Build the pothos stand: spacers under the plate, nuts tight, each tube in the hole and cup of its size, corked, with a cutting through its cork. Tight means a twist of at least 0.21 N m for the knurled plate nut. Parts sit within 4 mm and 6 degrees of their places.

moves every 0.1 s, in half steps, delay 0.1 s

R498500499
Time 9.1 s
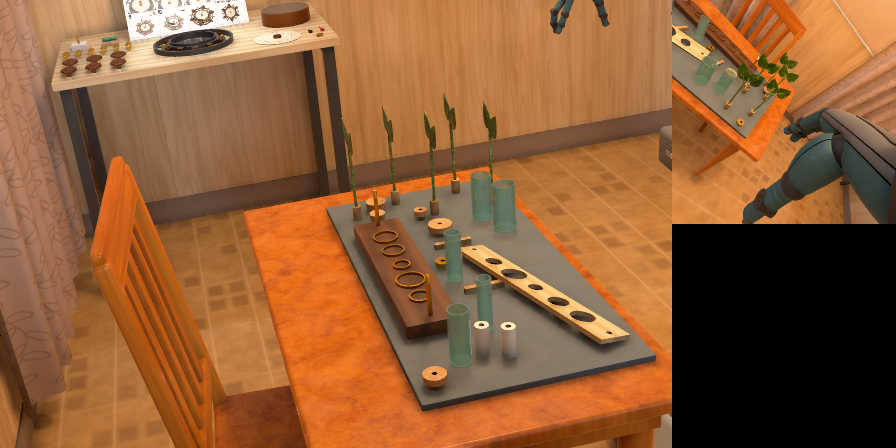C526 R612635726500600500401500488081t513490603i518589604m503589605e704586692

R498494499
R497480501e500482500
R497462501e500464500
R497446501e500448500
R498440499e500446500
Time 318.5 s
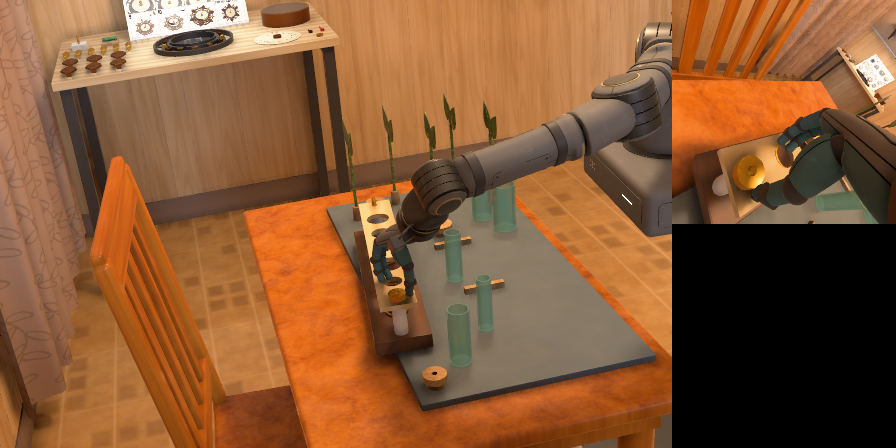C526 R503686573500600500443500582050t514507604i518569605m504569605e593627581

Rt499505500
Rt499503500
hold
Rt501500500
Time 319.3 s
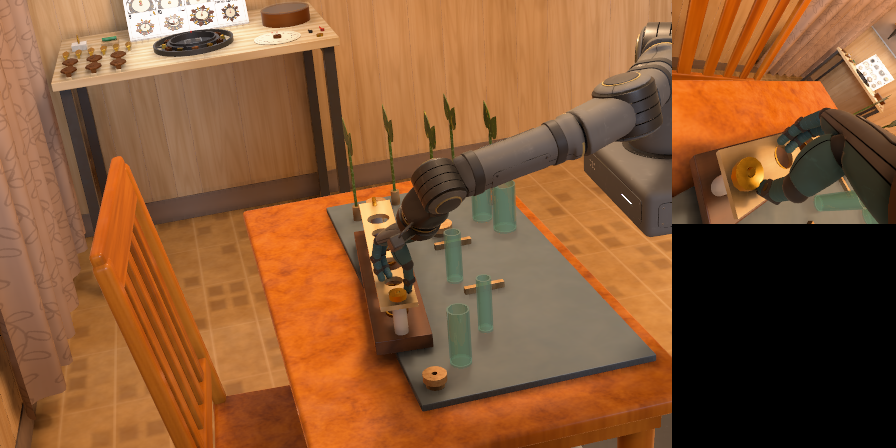C526 R503685574500600500443500582045t512511604i518569605m504569605e593627580

R500484502t502498500
R502484502500498500500t502498500e507498494
R500482502500494500500
R500486500500486500500t500499500
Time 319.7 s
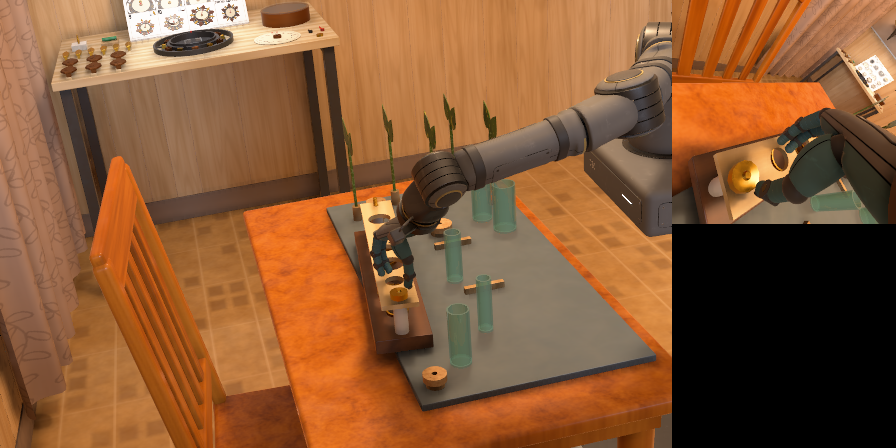C526 R503683574500600500442500582047t513509604i518569605m504569605e594625580

R500488498500478500500
R499492496500468500500
R501496496500460500500
R499498496500456500500
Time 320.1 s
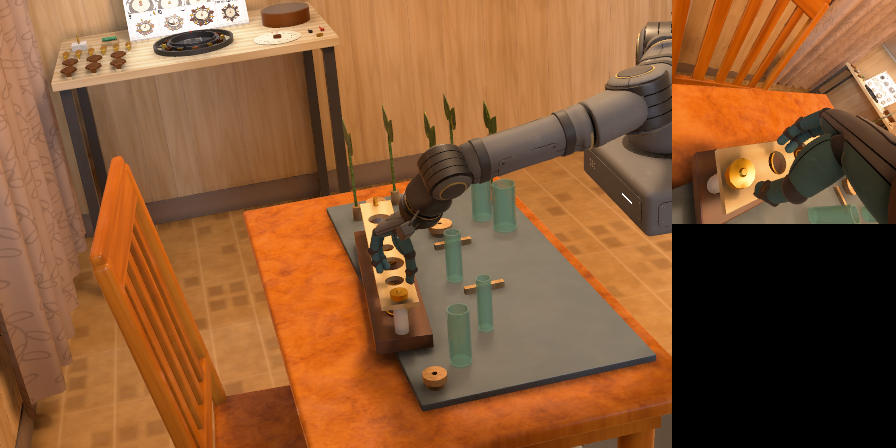C526 R503681573500600500431500573047t513509604i518569605m504569605e597624578

R501498496500454500500
R499498494500452500500
R499498494500452500500e522470496
R499498494500452500500
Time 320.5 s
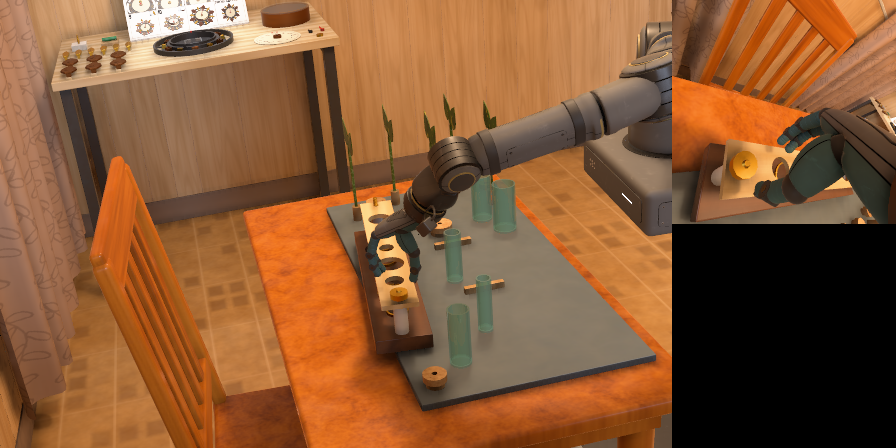C526 R503681572500600500414500551047t513509604i518569605m504569605e602619576

R501498496500454500500
R501498496500454500500
R501498496500454500500
R501498496500452500500
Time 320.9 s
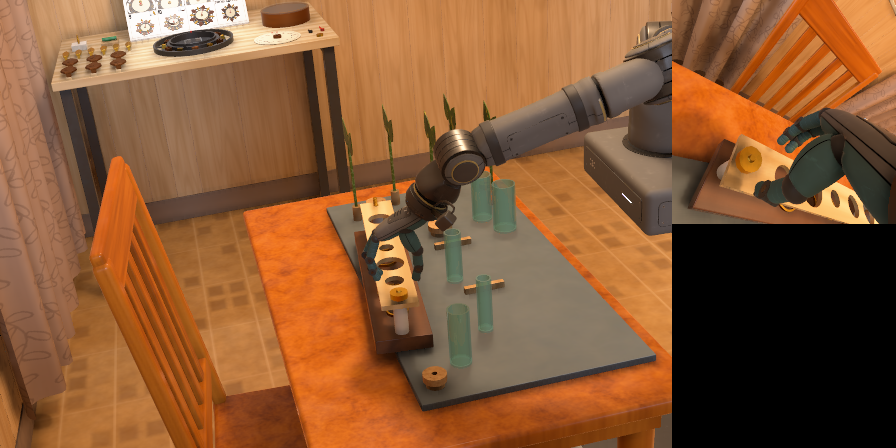C526 R503681571500600500403500525047t513509604i518569605m504569605e604612577

R499500496498452500500
R499500494498452500500
R499500494500454500500
R499498494500454500500
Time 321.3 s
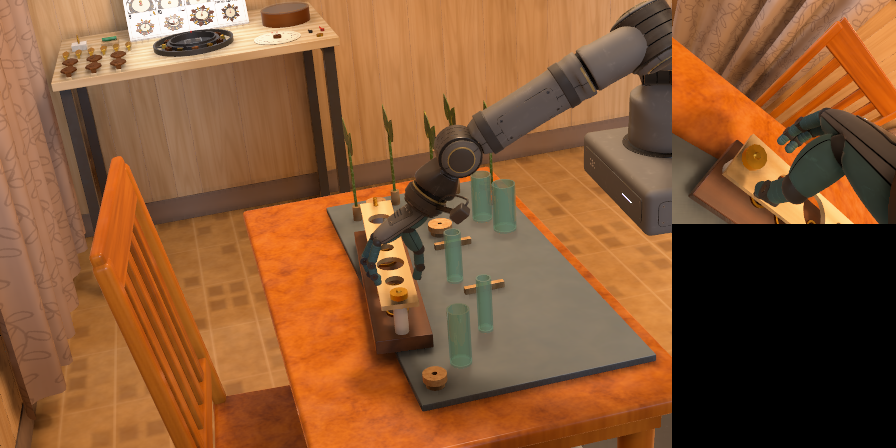C526 R503681569500600500400500496047t513509604i518569605m504569605e600602582

R499500494500452500500
R499498496498452498500e454458563
R499496496500452500500e456468562
R499496496500452500500e457476560
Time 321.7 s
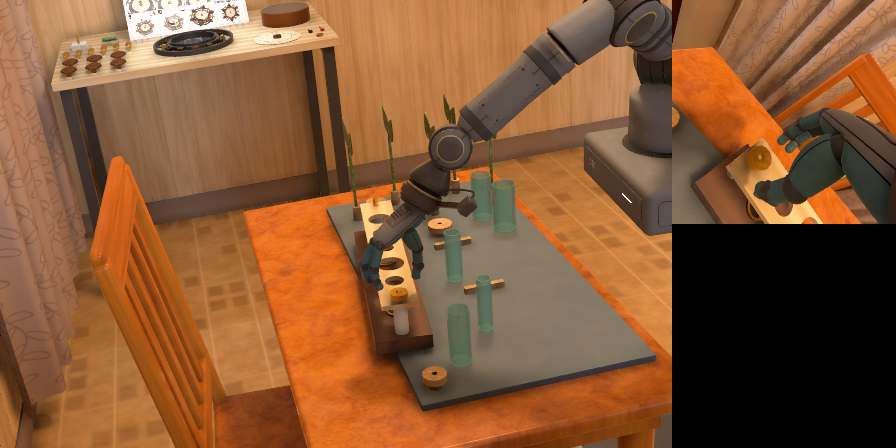C526 R503681568500600500405500469047t513509604i518569605m504569605e593593591

R499498494500452500500
R497498495498452500500
R497500495498452498500
R497498496500452500500
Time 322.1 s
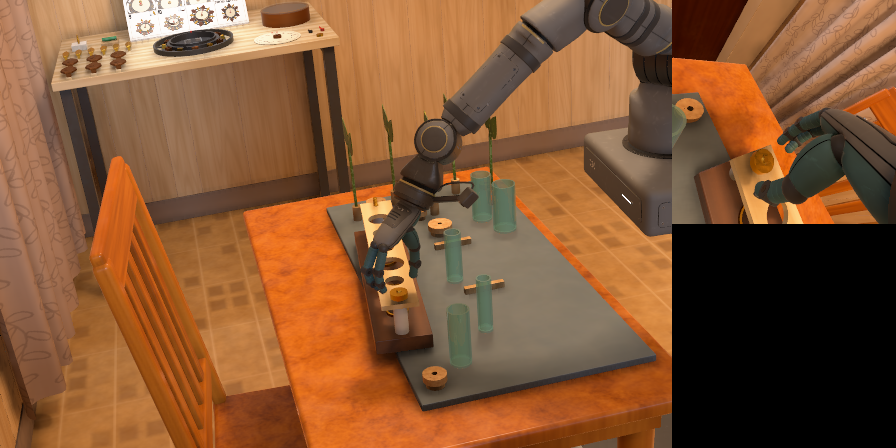C526 R503681567500600500418500443047t513509604i518569605m504569605e586590601

R499498496500452500500
R501498496500452500500
R501500496500454498500
R500500498500454498500t499501500
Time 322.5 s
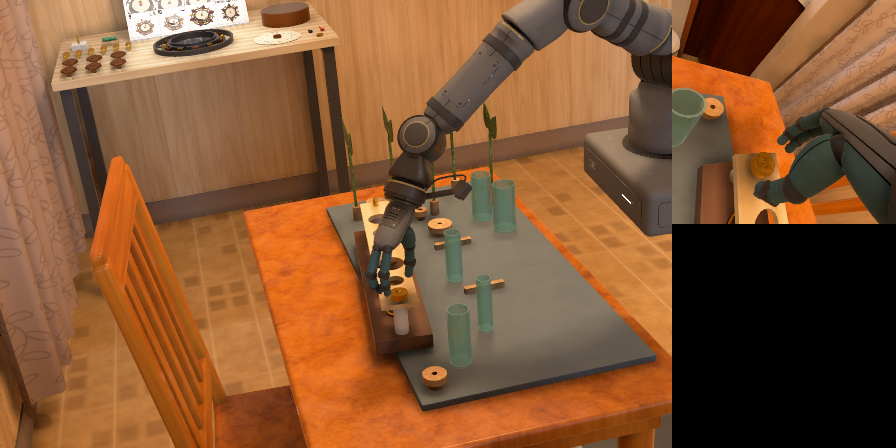C526 R503681566499600500438500422047t513509604i518569605m504569605e581591607

R500502500498456498500
R502506502498458500500i500499500m500499500
R502510500498460500500t500501500
R502514500500460500500t500503500i500498500
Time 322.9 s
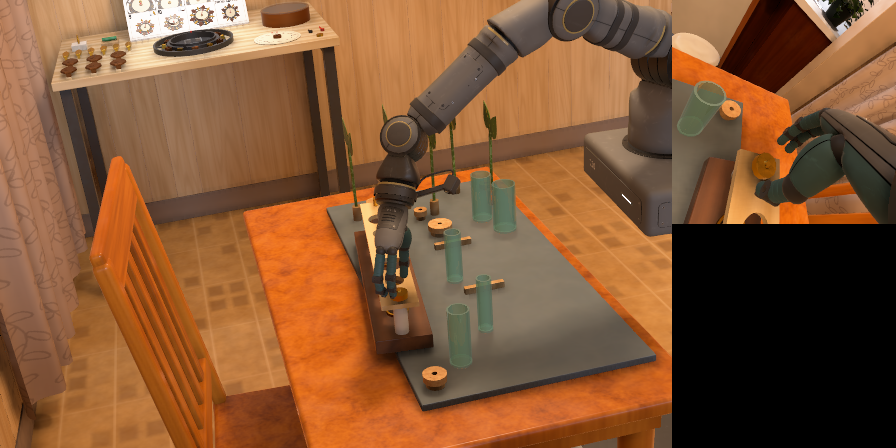C526 R503681565500600500460500408046t512510604i518569605m504569605e576594610

R500514500500460500500t501507500i499496500m500498500
R500510502500462500500t500502500i500499500m500499500e482538500
R500508502500466500500m500499500
R501506504500474500500
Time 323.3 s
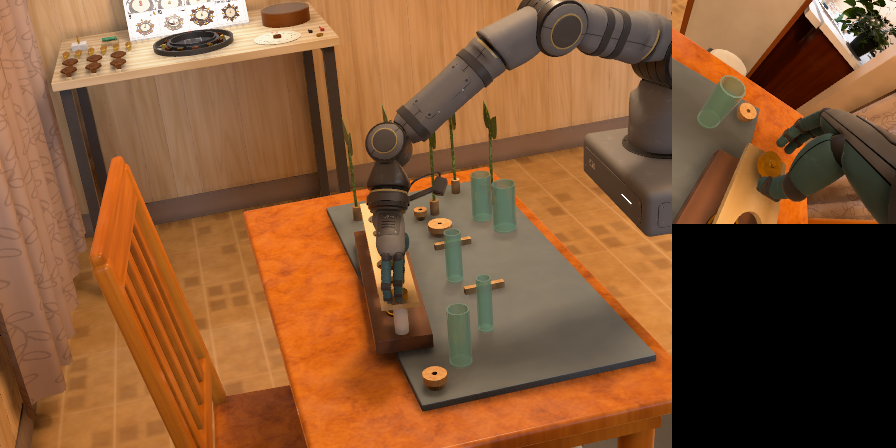C526 R503684565500600500483500402040t513514604i518566605m504567605e572600612

R501506504500482498500
R501502504500488498500t500499500
hold
hold
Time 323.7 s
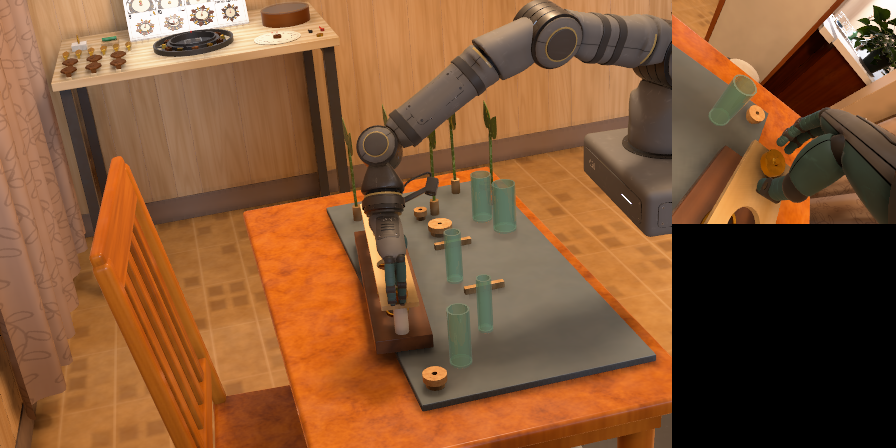C526 R503685566500600500494500400042t513512604i518567605m504567605e570605612

R500500502
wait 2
Rt500501500i500499500m500499500
R500502500t500502500i500497500m500497500
R498504500t500504500m500499500
R498506500t500502500m500498500
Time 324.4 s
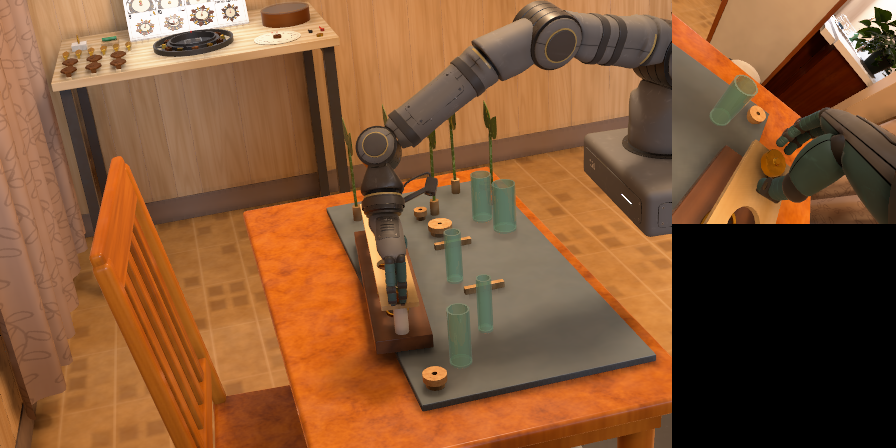C526 R503685566501600500494500400040t513513604i518565605m504565605e570605612

R498504502t500503500i500498500
R500502500t500507499i500495499m500497499
Rt499500500i499500500m500499500
R500500500t500498500i500501500
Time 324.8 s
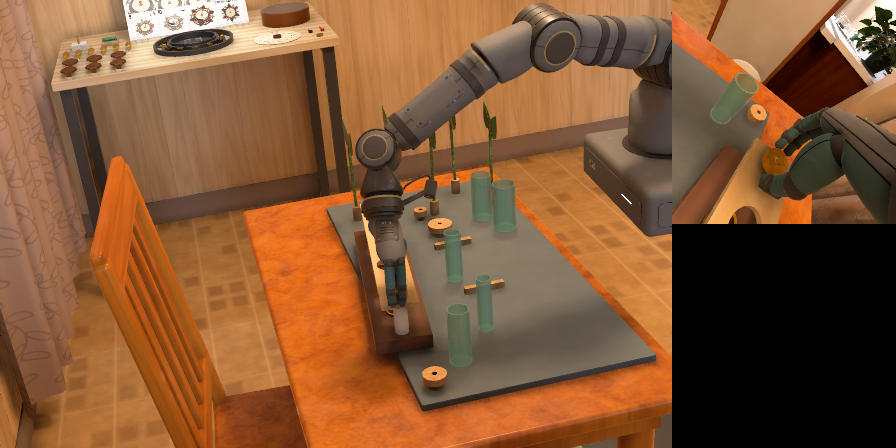C526 R503686565501600500494500400031t513518604i518561605m504563605e570606612

hold
Ri500501500
hold
Rt500502500i500497500m500497500
Rt500505500i500495500m500495500
Rm500495500
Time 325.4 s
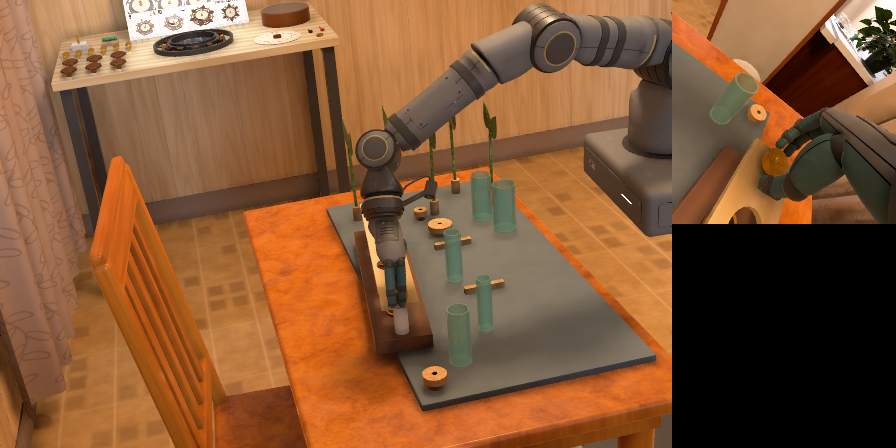C526 R503686565501600500494500400033t513516604i518562605m504562605e570607612

Rt500504500i500495500m500495500
Rt500503500i500495500m500495500
Rt500503500i500495500m500495500
Rt500499500i500501500m500495500
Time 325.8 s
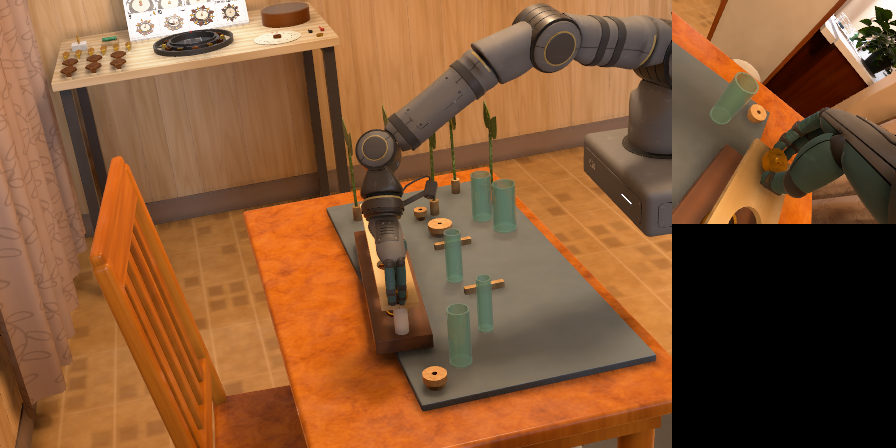C526 R503686565501600500494500400023t513520604i518557605m504556605e570606612

Ri500501500m500495500
Rt500504499i500496499m500499499
Rt501510498i500492498m500498498
Rt501513497i500491498m500497498
Rt500509498i500493498
hold
Ri499493498
Rt501509498
hold
Rt501510498i500492498
hold
Rt500508498i500494498
Rt500502500i499498500m500499500
Rt500499500i499500500m500501500
Rt500499500i500501500m500501500
Rt500498500i500502500m500502500
Rt500498500i500503500m500503500
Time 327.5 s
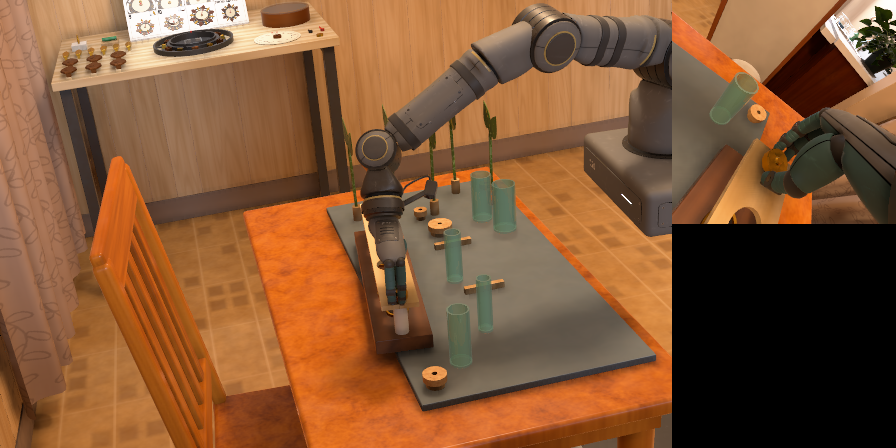C526 R503686565501600500494500400023t513520604i518557605m504555605e570606611

Rt500495500i500505500m500507500
Rt500497500
Rm500505500
hold
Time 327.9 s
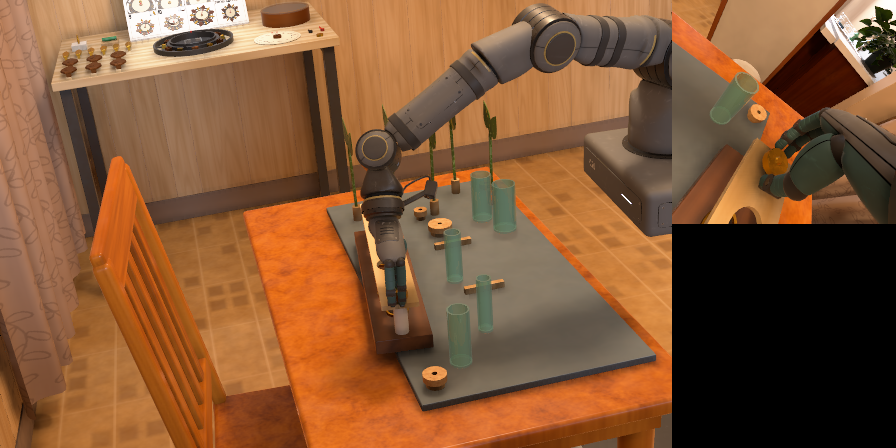C526 R503686565501600500494500400032t513516604i518562605m503561605e570606612

hold
R502500502
R504500501
hold
R504498501
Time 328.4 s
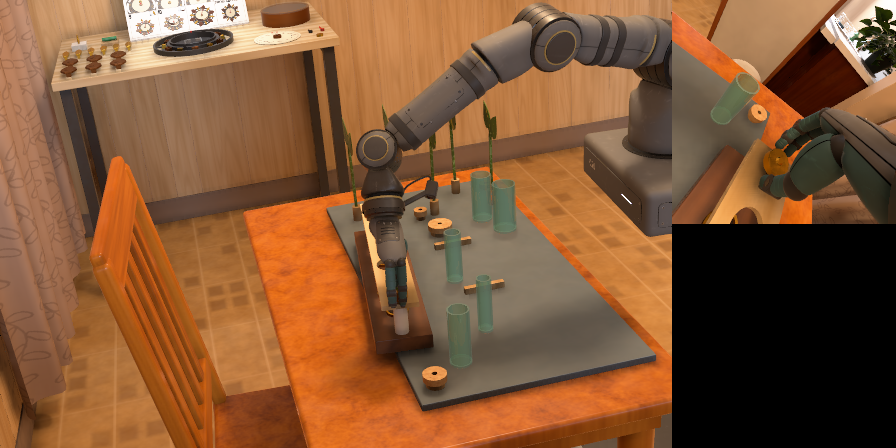C526 R504686565501600500494500400034t512516604i518562605m503563605e570606612

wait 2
R500500502
hold
R498500500
hold
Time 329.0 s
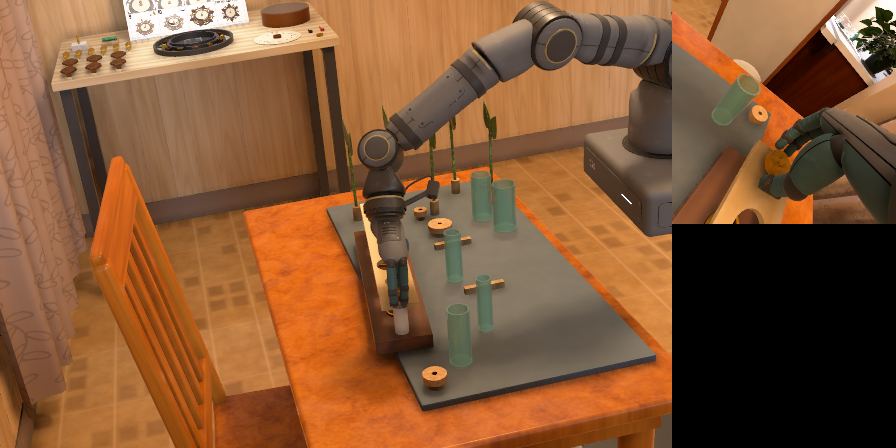C526 R504686565501600500494500400034t513516604i518562605m503563605e570606611

hold
R498498500
hold
hold
hold
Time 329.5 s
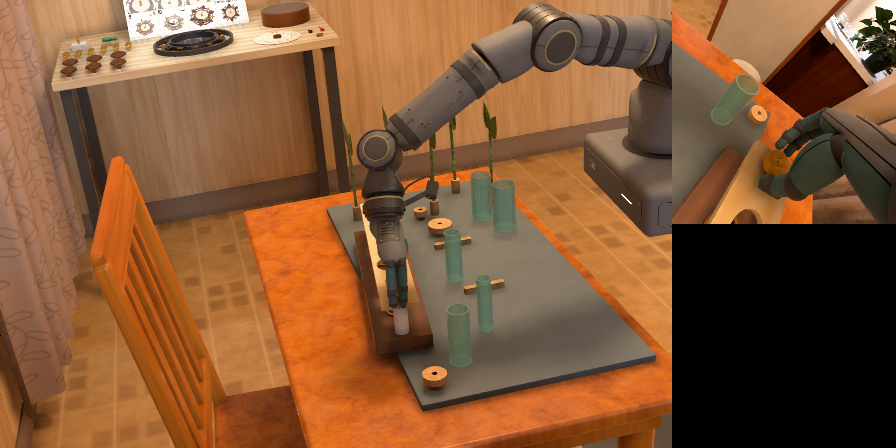C526 R504686565501600500494500400034t513516604i518562605m503563605e570606611

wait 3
Rt500503500i500497500m500497500
Rt500506500i500495500m500495500
Ri500494500m500495500
Rt500504500i500494500m500495500
Rt500499500i500494500m500495500
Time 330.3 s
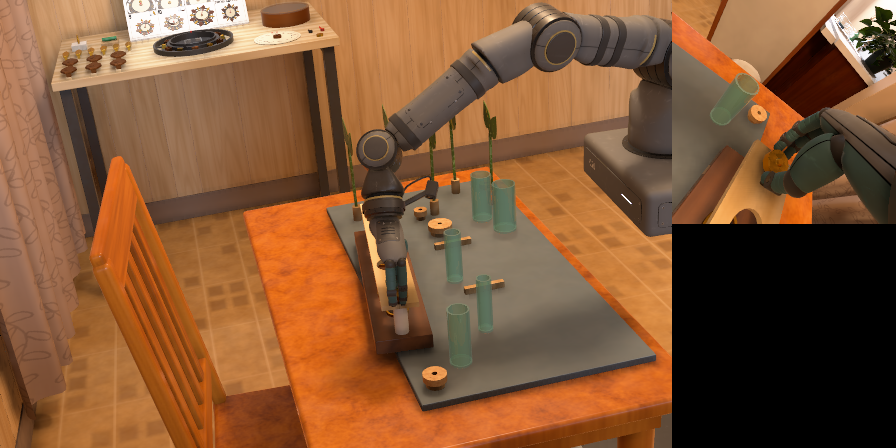C526 R504686565501600500494500400025t513520605i518557606m503558605e570606611

Ri500499500m500495500
R500500502m500495500
Rt500502500i500497499m500499500
Rt500507499i500493499m500499499
Rt501512498i500491498m500497499
Rt501514497i499489497m500495498
hold
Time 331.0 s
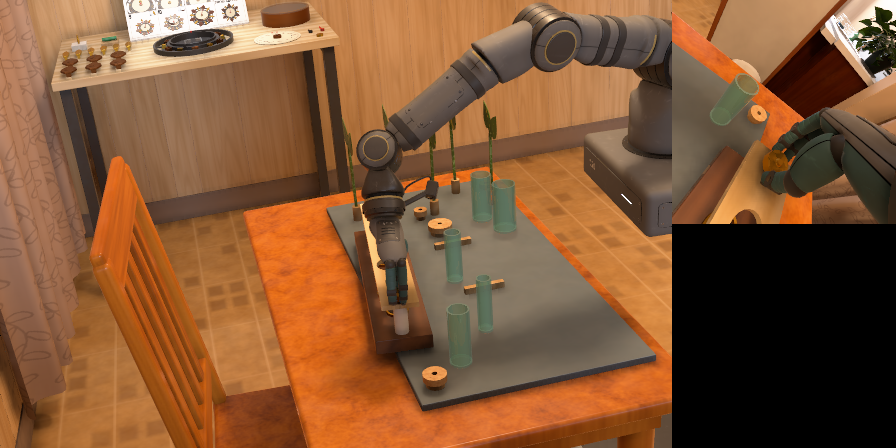C526 R504686565501600500494500400020t513521605i518554606m503553605e570606611

Rt501514496i499488496m500494498
R500500502500506500500
R500500502500510500500
R500500502500518500500
R500498502500524500500
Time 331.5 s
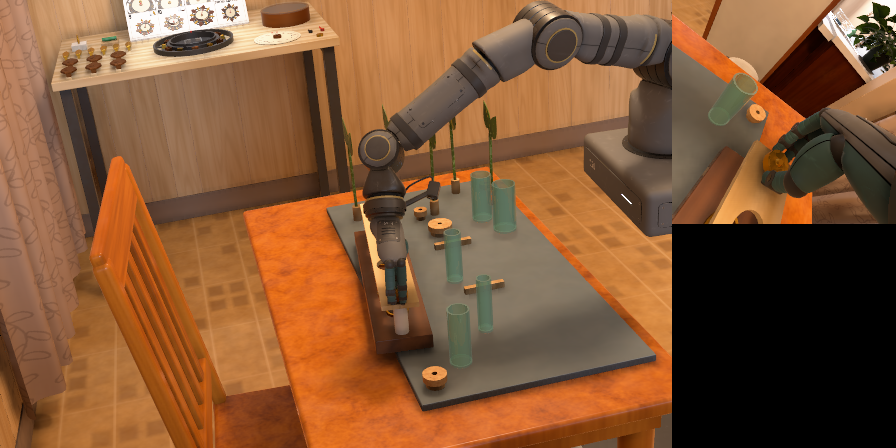C526 R504686565501600500491500400020t512521604i518554606m503553605e570605611

R498498502500528500500t502512497i500490497m501496498
R498500502500530502500t503511498m501497499
R498500502500530502500t503510498i499491498
R500500502500528500500t504512498m500496499
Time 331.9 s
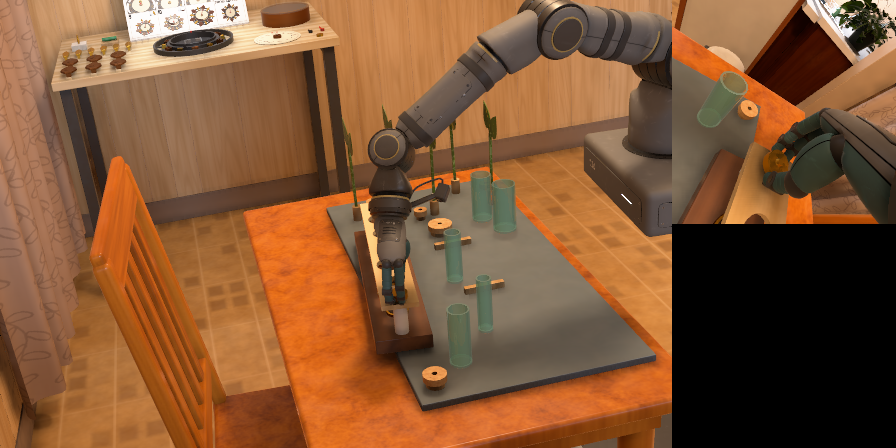C526 R503686565500600500475500403020t511521604i519553606m504553605e572601611

R498500502500524500500t505513497i498490497
R498500502500518500500t506515496i499489496m500495498
R498500502500512500500
Rt508514496
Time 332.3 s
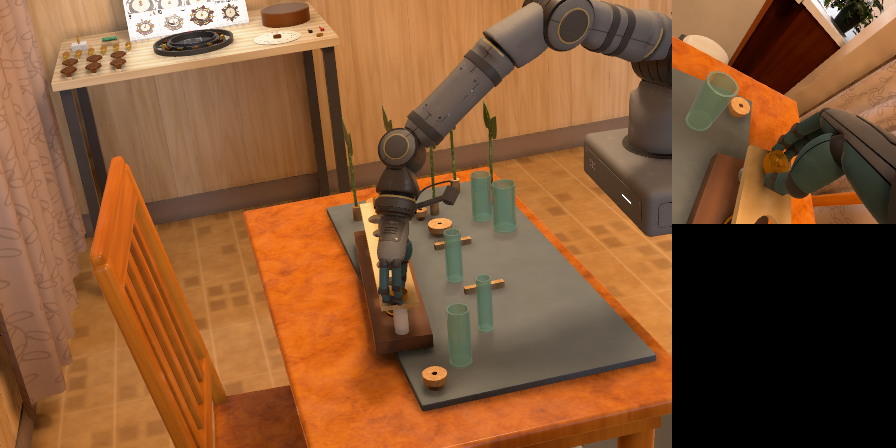C526 R503686565500600500462500407019t509521604i518553606m503553605e574598610

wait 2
Rt509523493i498484494m500493497
Rt510531488i498479491m500490496
Rt511532487i498478490
Rm501490496
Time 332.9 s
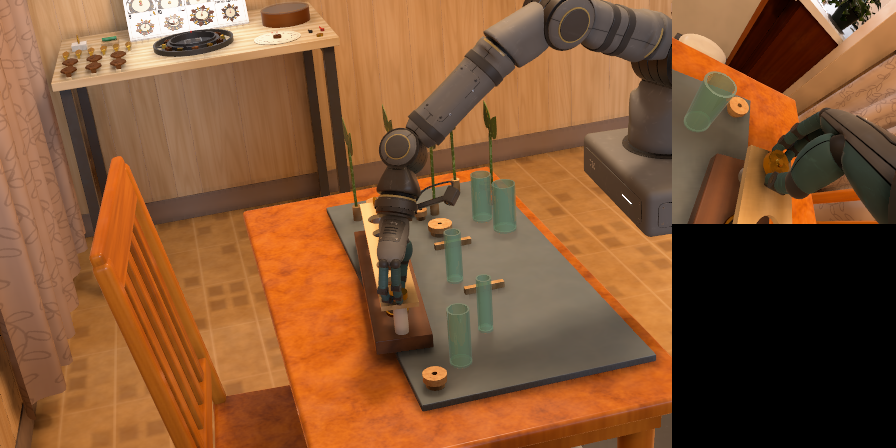C526 R503686565500600500461500408018t509522604i517553605m503552605e574598610

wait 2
R501500504500506500500
R500500502500512500500
R500500502500520500500t512532486
R500500502500524500500
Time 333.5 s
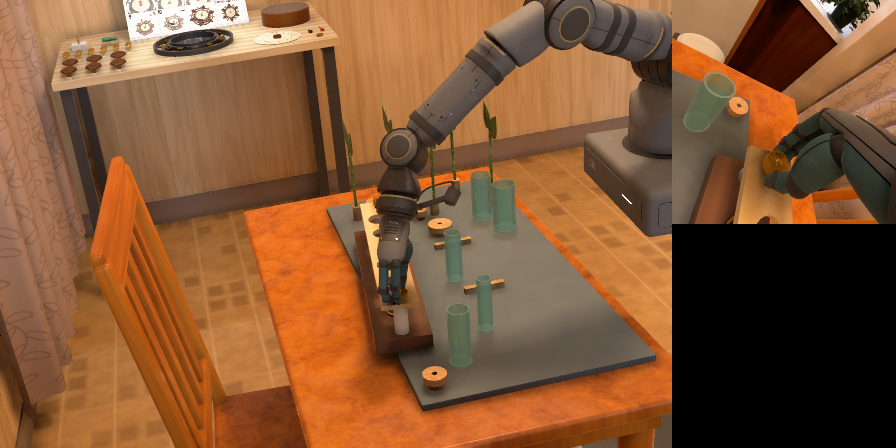C526 R504686565500600500459500409018t509521604i516553605m503552605e575597610

R500500502500524500500
R500500502500520500500t514532486
R500500502500514500500
Rt516533486
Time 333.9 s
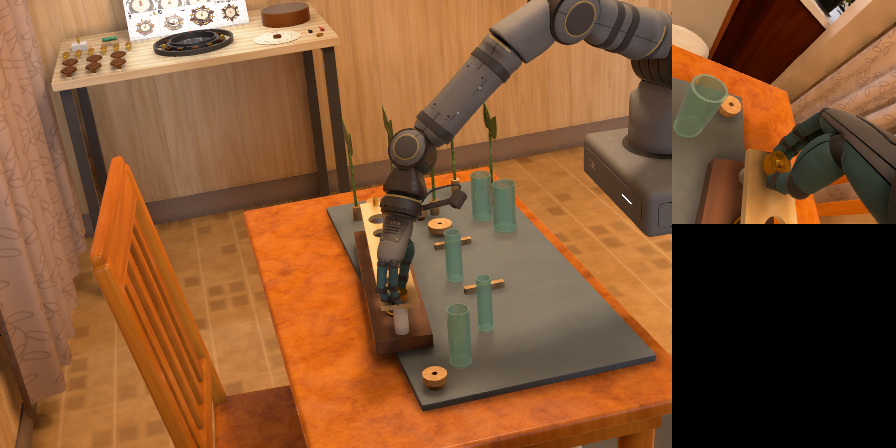C526 R504686565500600499448500415018t507522604i516553605m504553605e576595609

hold
hold
R500500502500506500500t518533485
R500500500500512500500
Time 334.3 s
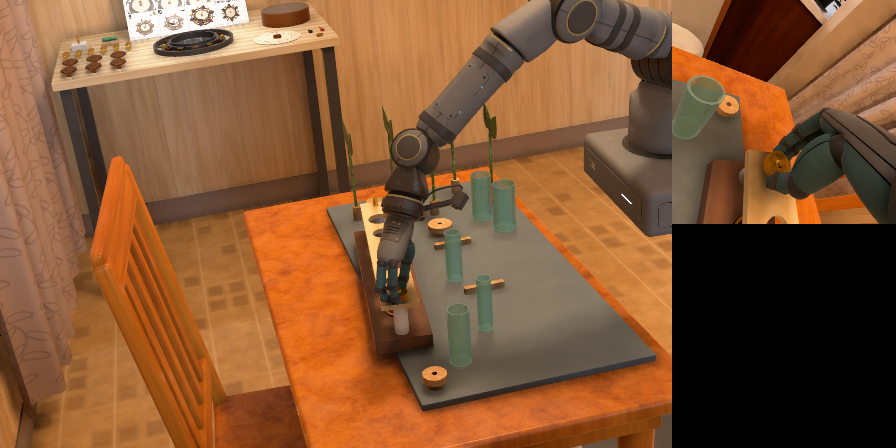C526 R504686565500600499446500416018t507522604i516553605m504553605e577595609

R500500500500520500500
R500500500500526500500
R500500500500526500500
R500500502500522500500t519534485
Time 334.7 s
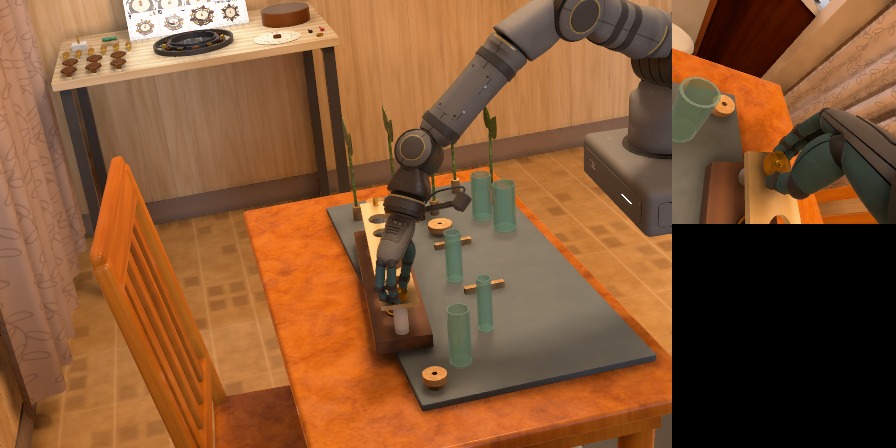C526 R503686565500600499439499421019t507521604i516552605m504553605e578594608

hold
Rt521534484
hold
hold
